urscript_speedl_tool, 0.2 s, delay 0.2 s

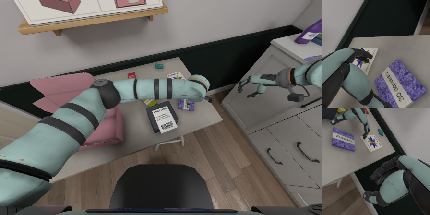R 360 369 289, 0 100 -1, -63 0 77, 26, tips 12 21 104, 18 58 105, 4 59 105. L 140 454 331, 0 100 0, -15 0 -99, 81, tips 13 22 97, 18 -101 97, 3 -101 98. Base. Head 0 47. Camera 1274, 0 86 51, 100 0 0

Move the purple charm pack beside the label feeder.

speedl(in_tool([0.000, 0.000, 0.000, 0.00, 0.00, 0.00]), a=5) # right
rq_move(174) # right
set_thumb([0.000, 0.000, 0.000]) # right
set_index([0.000, 0.000, 0.000]) # right
set_middle([0.000, 0.000, 0.000]) # right
speedl(in_tool([0.005, 0.001, 0.063, -0.01, 0.00, 0.04]), a=5) # left
rq_move(0) # left
set_thumb([0.000, -0.011, 0.008]) # left
set_index([0.000, 0.005, -0.001]) # left
set_middle([0.000, 0.000, 0.000]) # left
set_base([0.000, 0.000, 0.00])
set_head([0.00, 0.00])
